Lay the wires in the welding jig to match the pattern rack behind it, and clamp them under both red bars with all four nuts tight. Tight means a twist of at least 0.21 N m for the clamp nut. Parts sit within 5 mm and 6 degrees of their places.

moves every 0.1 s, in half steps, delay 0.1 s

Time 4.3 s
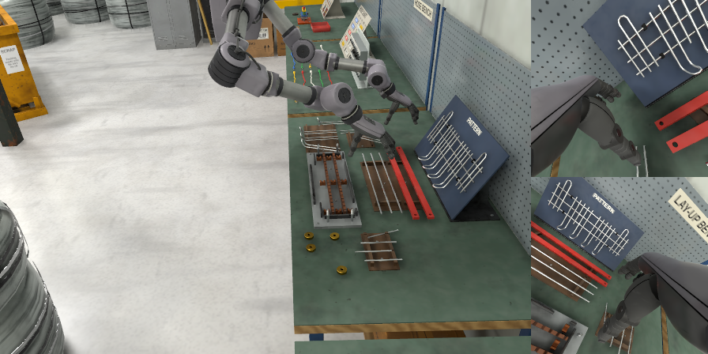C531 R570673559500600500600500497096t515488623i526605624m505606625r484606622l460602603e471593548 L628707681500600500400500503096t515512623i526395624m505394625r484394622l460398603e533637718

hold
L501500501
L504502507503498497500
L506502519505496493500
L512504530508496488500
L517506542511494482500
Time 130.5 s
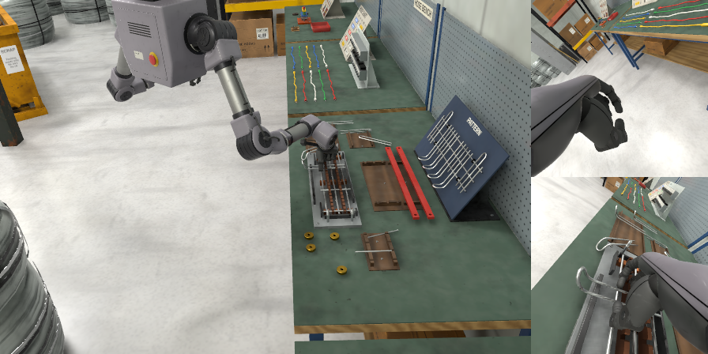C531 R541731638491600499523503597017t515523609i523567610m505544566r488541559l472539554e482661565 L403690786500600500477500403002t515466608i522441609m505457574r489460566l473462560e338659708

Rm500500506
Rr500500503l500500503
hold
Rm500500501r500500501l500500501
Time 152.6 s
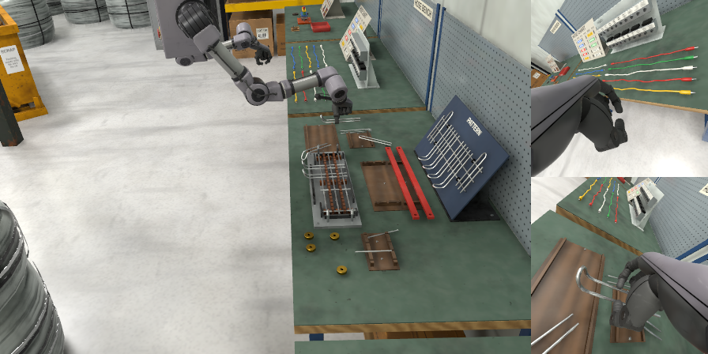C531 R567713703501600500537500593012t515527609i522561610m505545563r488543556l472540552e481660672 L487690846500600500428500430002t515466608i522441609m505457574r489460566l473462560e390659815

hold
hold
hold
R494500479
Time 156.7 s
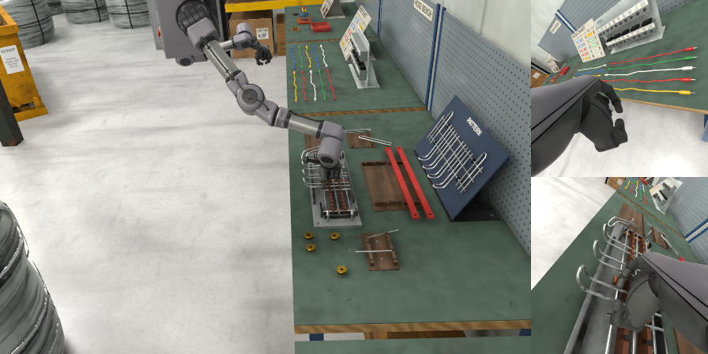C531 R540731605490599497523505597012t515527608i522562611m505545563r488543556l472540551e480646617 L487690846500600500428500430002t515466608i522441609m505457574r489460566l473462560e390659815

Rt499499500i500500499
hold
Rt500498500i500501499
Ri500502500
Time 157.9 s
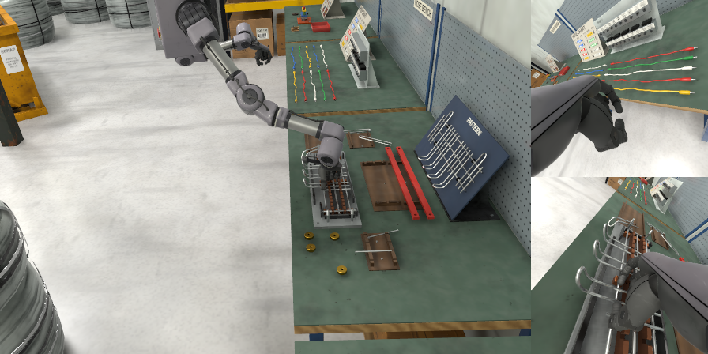C531 R540731605490599497523505597018t515523609i523569610m505543573r489540565l473538559e479646617 L487690846500600500428500430002t515466608i522441609m505457574r489460566l473462560e390659815

Rr500500501
R500498500
R500490500
R500478500
R500460500
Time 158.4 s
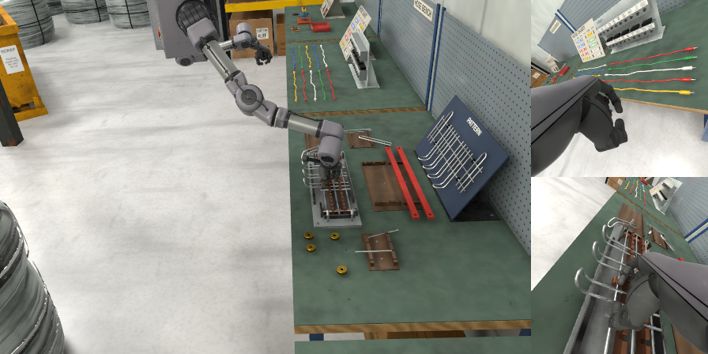C531 R540729605490599497523505597018t515524609i523569610m505543574r489540566l473538559e477646615 L487690846500600500428500430002t515466608i522441609m505457574r489460566l473462560e390659815

R500446497t500498500i500502500
R499442499t500497500i500503500
R499448501
R499468501
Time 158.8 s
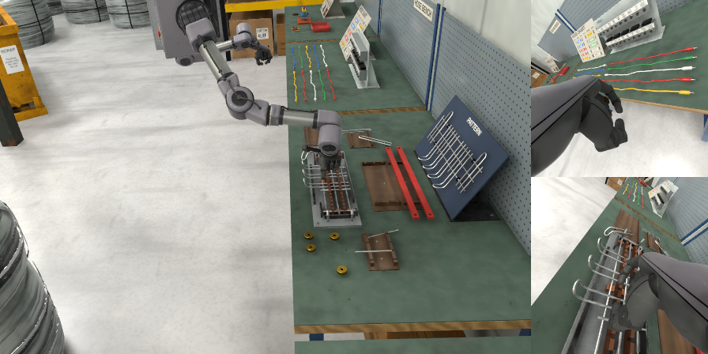C531 R540717605490599496522506597021t515521609i523572610m505543574r489540566l473538559e469644607 L487690845500600500428500430002t515466608i522441609m505457574r489460566l473462560e390659815

R500490500
hold
hold
B501501501
B508505508
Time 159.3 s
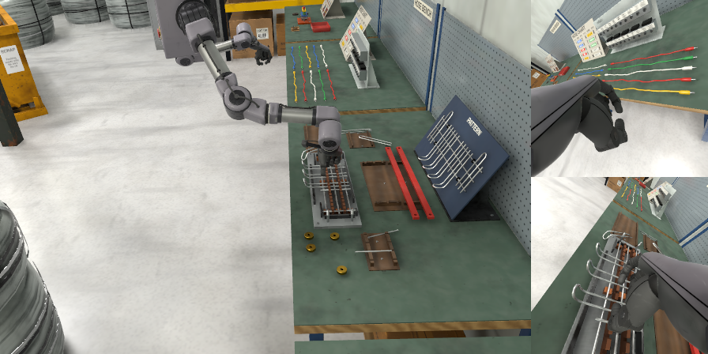C531 R540716605490599497523506597022t515521609i523572610m505543574r489540566l473538559e469644606 L487690846500600500428500430002t515466608i522441609m505457574r489460566l473462560e390659815

B520511520
B533518533
B543525543
B549528549
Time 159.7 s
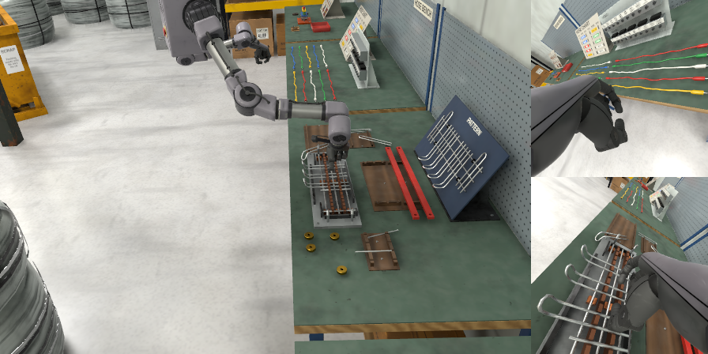C531 R555716622491599496516505599022t515521609i523572610m505543574r489540566l473538559e489644621 L486690858500600500433500426002t515466608i522441609m505457574r489460566l473462560e391659823

B551530552
B550530551
B544526544
B534519535
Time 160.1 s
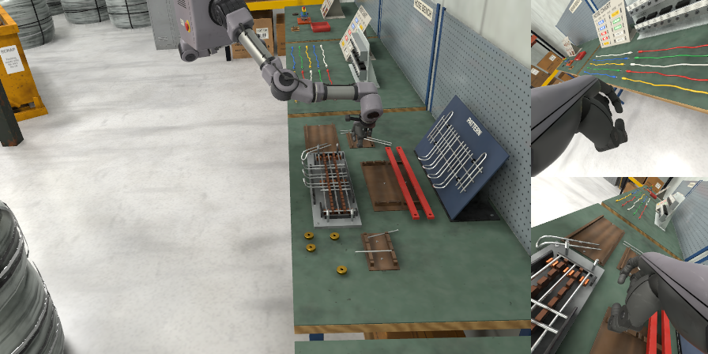C531 R585715664491599495501505600022t515521609i523572610m505543574r489540566l473538559e518644652 L481689886500600500445500416002t515466608i522441609m505457574r489460566l473462560e392659836

B523513524
B511506511
hold
hold
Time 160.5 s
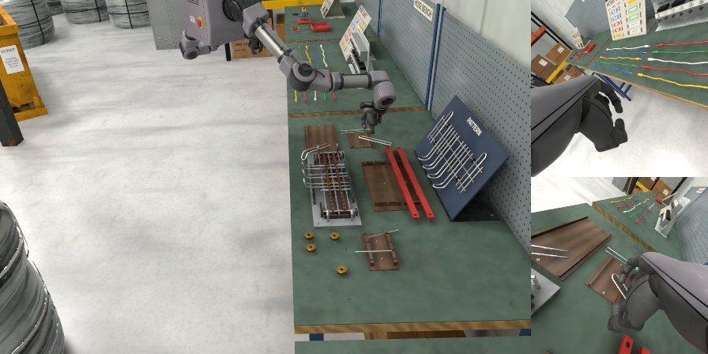C531 R595716681491599494495505600022t515521609i523572610m505543574r489540566l473538559e526644661 L477689897500600500450500413002t515466608i522441609m505457574r489460566l473462560e392659840

hold
hold
hold
hold
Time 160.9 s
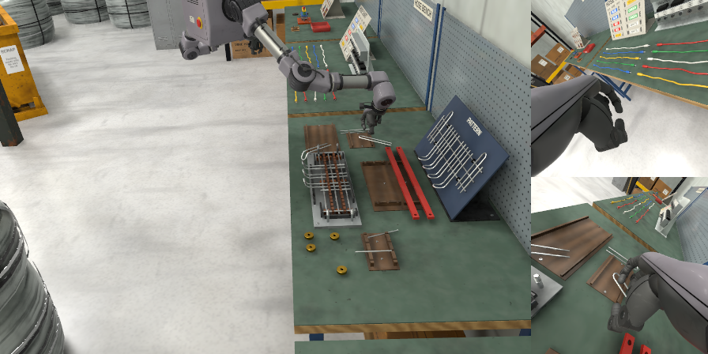C531 R594716680491599494495505600022t515521609i523572610m505543574r489540566l473538559e526644661 L477690896500600500450500413002t515466608i522441609m505457574r489460566l473462560e392659840

R505500509500510500500
R513500520500522503500
R520500530498534504500
R525500539498542504500
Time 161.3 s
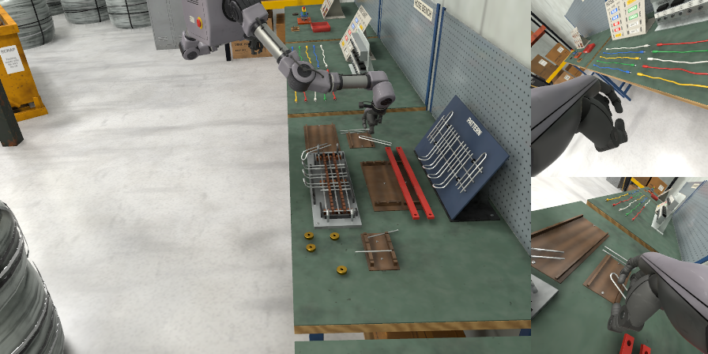C531 R596716682489599495506506600022t515521609i523572610m505543574r489540566l473538559e525645662 L477690896500600500450500413002t515466608i522441609m505457574r489460566l473462560e392659840

R529500546498550504500
R532502549500556506500
R529510544500548503500
R520522530500534503500
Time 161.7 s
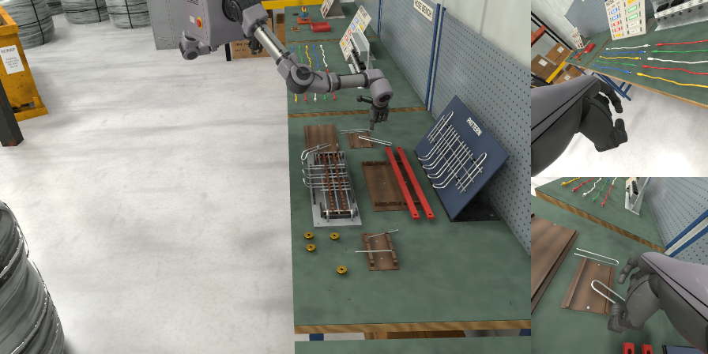C531 R602716692484599499541508591022t515521609i523572610m505543574r489540566l473538559e524649665 L477690896500600500450500413002t515466608i522441609m505457574r489460566l473462560e392659840

R509532516500518500500
R503534506
R500522500
hold
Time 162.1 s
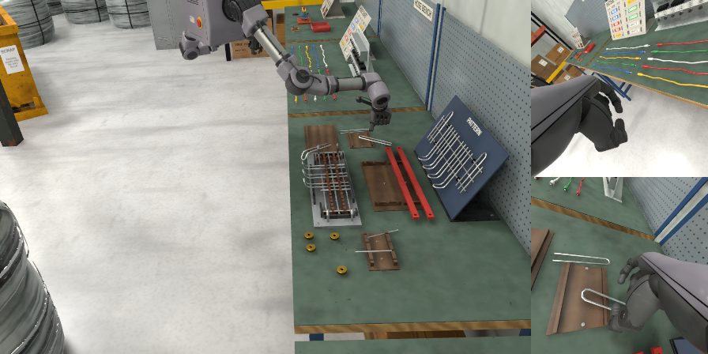C531 R604722695483599501551508585022t515521609i523572610m505543574r489540566l473538559e524651669 L477690896500600500450500413002t515466608i522441609m505457574r489460566l473462560e392659840

hold
hold
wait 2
R499500499
hold
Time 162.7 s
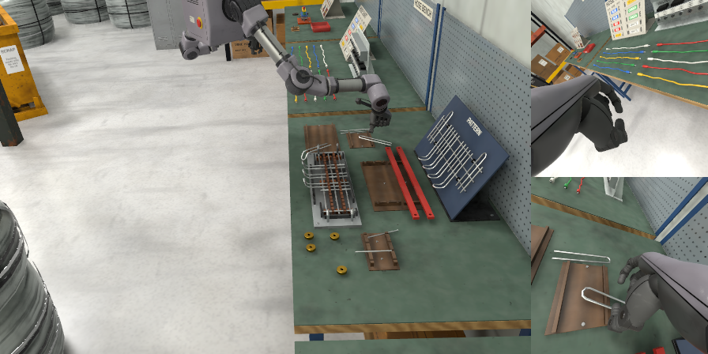C531 R604723695484599500551508585022t515521609i523572610m505543574r489540566l473538559e524651669 L477690896500600500450500413002t515466608i522441609m505457574r489460566l473462560e392659840

hold
R501500499
hold
R500500500
R500510500
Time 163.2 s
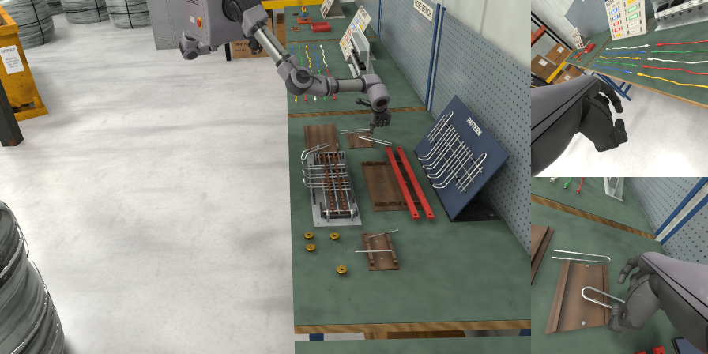C531 R604723695484599500551508585022t515521609i523572610m505543574r489540566l473538559e524651669 L477690896500600500450500413002t515466608i522441609m505457574r489460566l473462560e392659840

R500526500
R501538501
R501544501
R499540501
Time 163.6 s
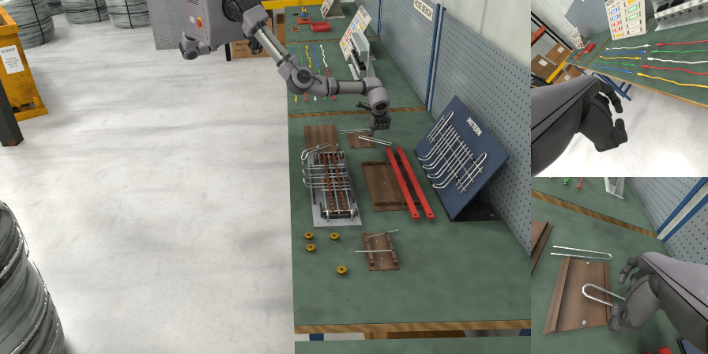C531 R604729695484599501551508585022t515521609i523572610m505543574r489540566l473538559e526652675 L477690896500600500450500413002t515466608i522441609m505457574r489460566l473462560e392659840

R497526500
R497516500
R499514499
R500510500
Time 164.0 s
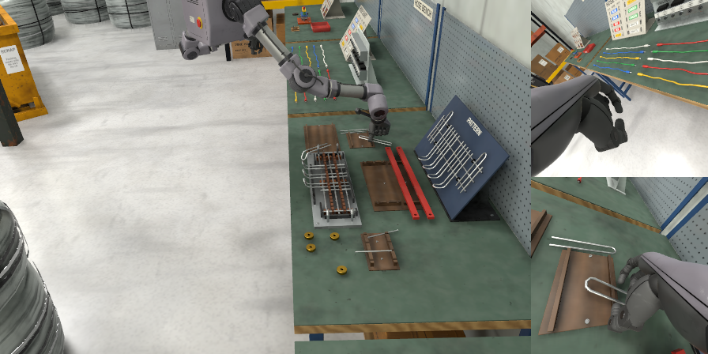C531 R603734695484599501551508585022t515521609i523572610m505543574r489540566l473538559e528652678 L477690896500600500450500413002t515466608i522441609m505457574r489460566l473462560e392659840

R500504500
hold
hold
Rt500504500i499496500
Rt500506500i499495500
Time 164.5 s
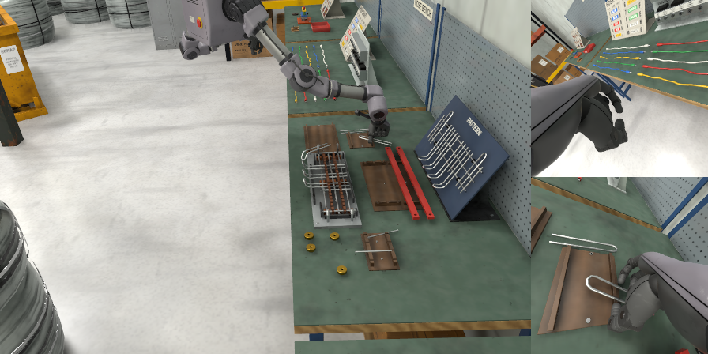C531 R603735695484599500551508585021t515521609i523571610m505543574r489540566l473538559e528652678 L477690896500600500450500413002t515466608i522441609m505457574r489460566l473462560e392659840

Rt500505500i499494500
Ri499494500
Ri499494500
Ri499494500
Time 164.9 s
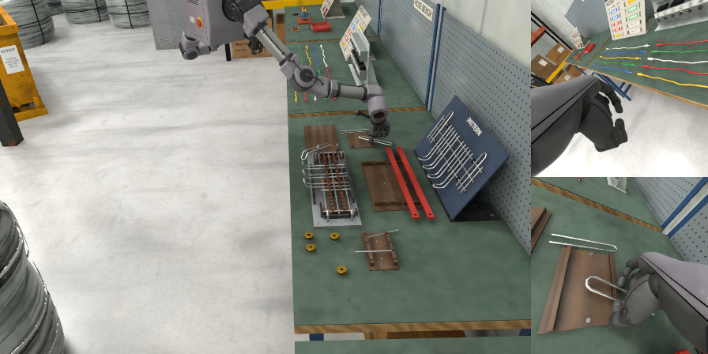C531 R603735695484599500551508585013t515526609i522564610m505543574r489540566l473538559e528652678 L477690896500600500450500413002t515466608i522441609m505457574r489460566l473462560e392659840

Rt500498500i500499499
Rt501501499i500498498m500500499r500500499l500500499
Rt501503498i500497497m500500497r500500497l500500497
Rt501505498i500495498
Rt500504499m500500497r500500497
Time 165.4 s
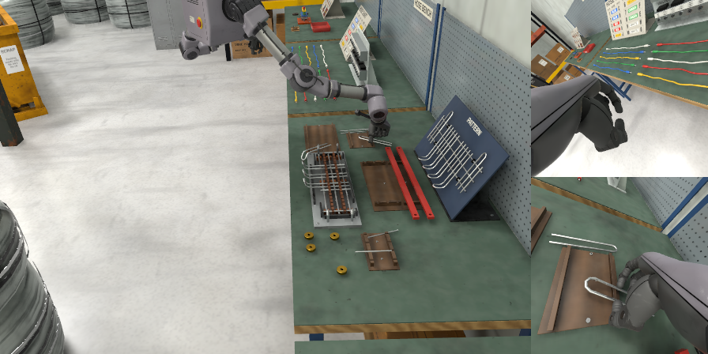C531 R603735695484599500551508585012t516527608i522562609m505544572r489540564l473538557e528652678 L477690896500600500450500413002t515466608i522441609m505457574r489460566l473462560e392659840

Rm500500497r500500497l500500498
Rm500500497l500500498
Rm500500497r500500497l500500498
Rm500500497r500500497l500501498
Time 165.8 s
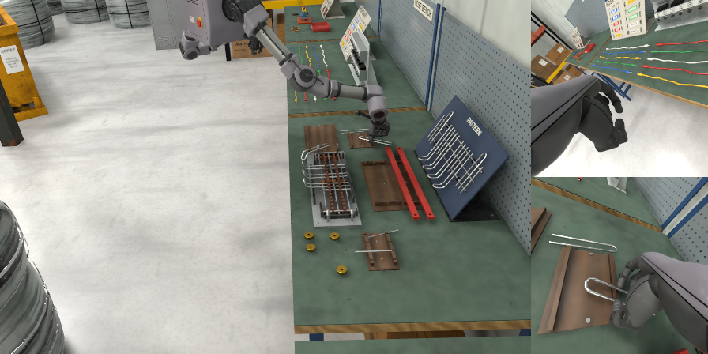C531 R603735695484599500551508585011t515527608i522562609m505544568r489540561l473538555e528652678 L477690896500600500450500413002t515466608i522441609m505457574r489460566l473462560e392659840

R500496500t501506498i500493497m500500497r500501498
R500488500t501507498i500492497r500501498l500501498
R500472500t501509497i499490496m500501498r500501499
R499454499t501510496m500501498r500501499l500501499
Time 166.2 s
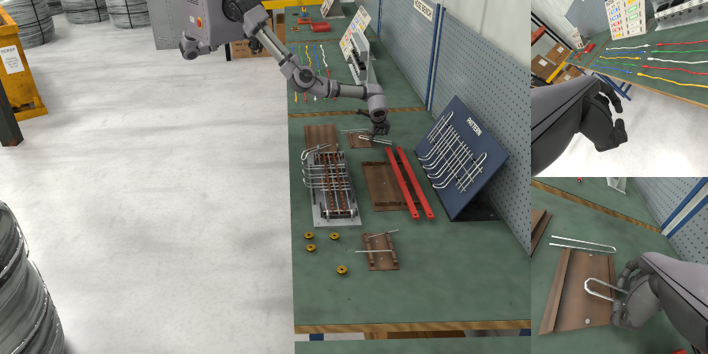C531 R603732695484599500551508585011t515527609i522562610m505544565r488541558l473539553e526652676 L477690896500600500450500413002t515466608i522441609m505457574r489460566l473462560e392659840

R499434499500502500500t501511496i499489495r500501499l500501499
R500416497501504501500
R493422490500514500500
R484446482500528500500
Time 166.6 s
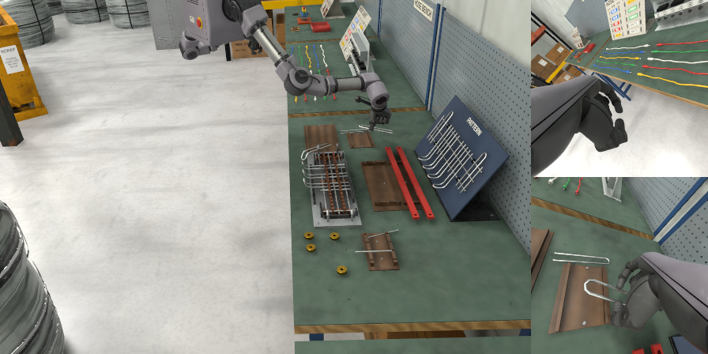C531 R603716694484599501555508583011t514527609i522561610m505545564r488542557l472540552e521649663 L477690896500600500450500413002t515466608i522441609m505457574r489460566l473462560e392659840

R471472478500542500500m500500499r500501499l500500499
R470490473500552497500
R467498470499556496500
R466500469500558497500
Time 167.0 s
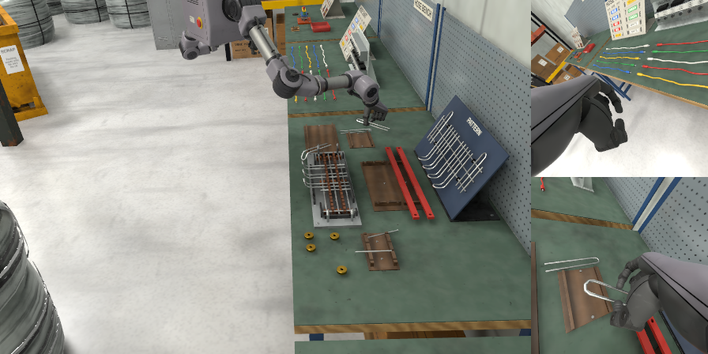C531 R597713689487599504581508558011t514527609i522561610m505545563r488543556l472540551e509644648 L477690896500600500450500413002t515466608i522441609m505457574r489460566l473462560e392659840

R464500470500560497500
R467500473499558496500
R466500472499558496500
R467502470499558499500
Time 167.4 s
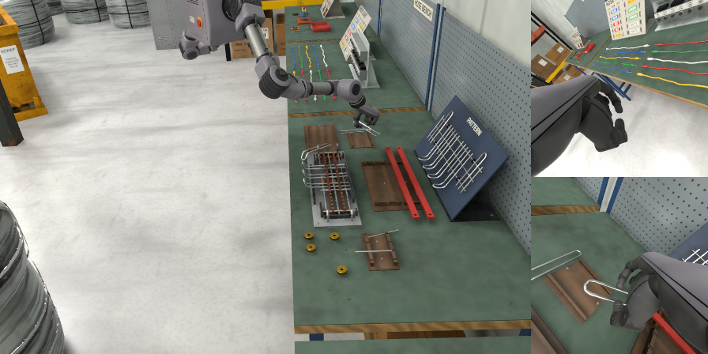C531 R590712683492599508598506519011t514527609i522561610m505545563r488543556l472540551e498640640 L477690896500600500450500413002t515466608i522441609m505457574r489460566l473462560e392659840

R467502470499558499500
R469500472497558497500
R466500472496560498500t503512495
R466500469497560500500
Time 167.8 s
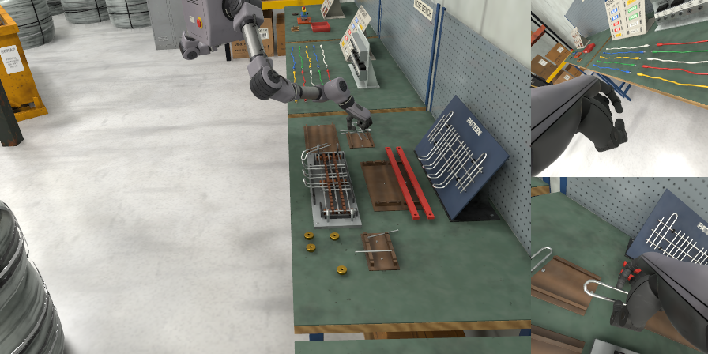C531 R583712676498600509597504476011t514527609i522561610m505545563r488543556l472540551e491641639 L477690896500600500450500413002t515466608i522441609m505457574r489460566l473462560e392659840

R467502470497558500500
R467502470496558501500
R467502473496558501500
R469500472496558501500
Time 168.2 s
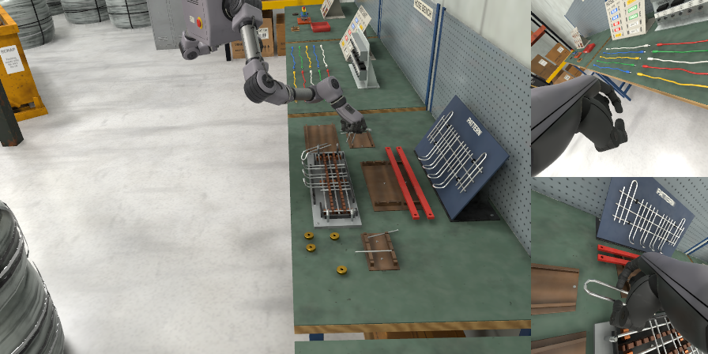C531 R576713670501600507578503438011t515527609i522561610m505545563r488543556l472540551e486645641 L477690896500600500450500413002t515466608i522441609m505457574r489460566l473462560e392659840

R467500470497560503500
R467500470497560503500
R469500472496558504500
R469502472496558504500
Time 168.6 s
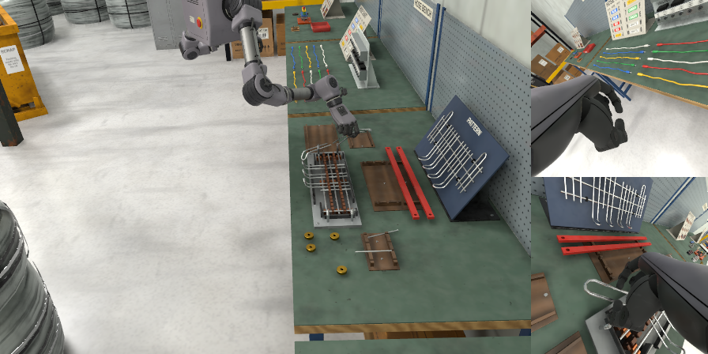C531 R569712663503600504545502411011t515527609i522561610m505545563r488543556l472540551e485649645 L477690896500600500450500413002t515466608i522441609m505457574r489460566l473462560e392659840

R469502472498558504500
R467500470498558504500
R469502472497558506500
R470506473497556506500
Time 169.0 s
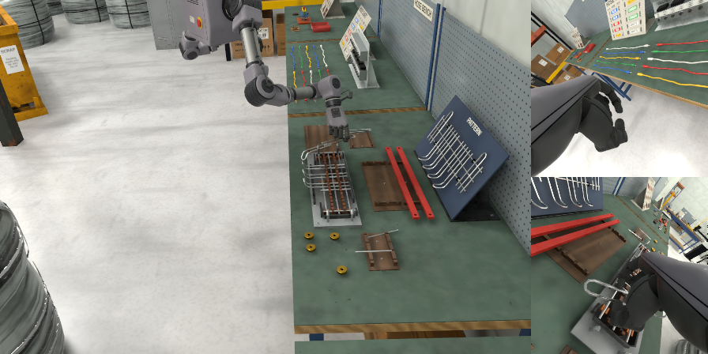C531 R562713657502600501504501400011t515527609i522561610m505545563r488543556l472540551e487650646 L477690896500600500450500413002t515466608i522441609m505457574r489460566l473462560e392659840

R477522478498546504500
R485548484500528503500
R490564495500514503500
R496562501
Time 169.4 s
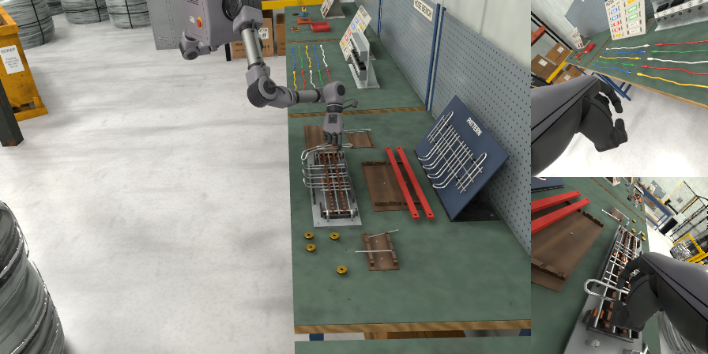C531 R558721653500600500480500402011t515527609i522561610m505545563r488543556l472540551e488655651 L477690896500600500450500413002t515466608i522441609m505457574r489460566l473462560e392659840

R500542503
R500520500
hold
hold
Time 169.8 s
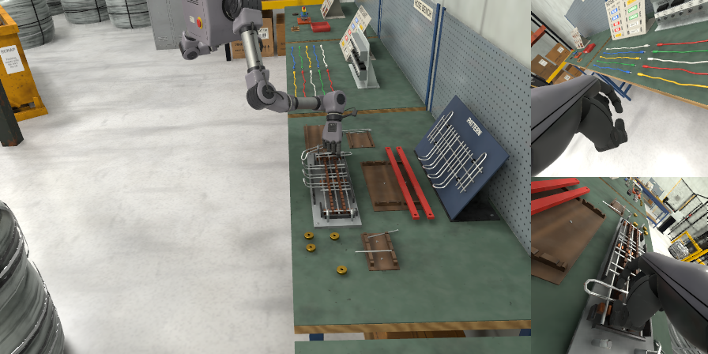C531 R558727654500600500479500402011t515527609i522561610m505545563r488543556l472540551e487658656 L477690896500600500450500413002t515466608i522441609m505457574r489460566l473462560e392659840

hold
R501500499501500499500
R501502499503502494500
R500506497503504492500
R499510496503506489500
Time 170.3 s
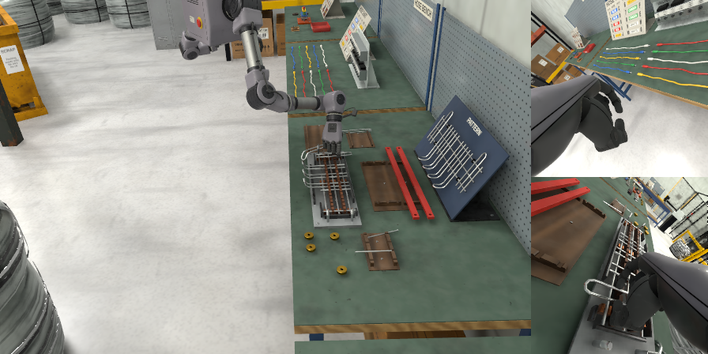C531 R559727653503600501478501402011t515527609i522561610m505545563r488543556l472540551e486657655 L477690896500600500450500413002t515466608i522441609m505457574r489460566l473462560e392659840

R499510496503506492500
R499510499502502496500
R500512500
R500510500
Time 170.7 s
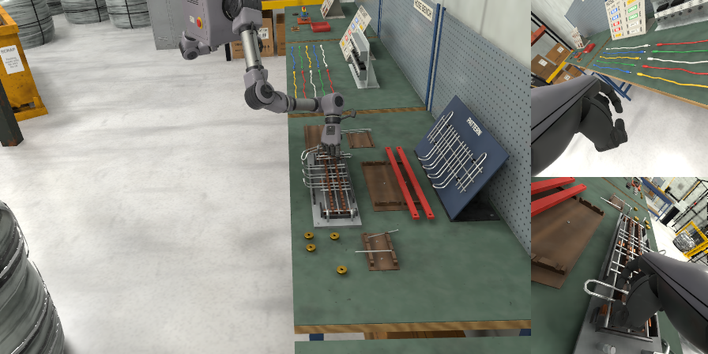C531 R559729653508600502476504403011t515527609i522561610m505545563r488543556l472540551e485657655 L477690896500600500450500413002t515466608i522441609m505457574r489460566l473462560e392659840

R500506500
Rt502506497i500494497
Rt500501500i500499500
Rt500499500i500501500
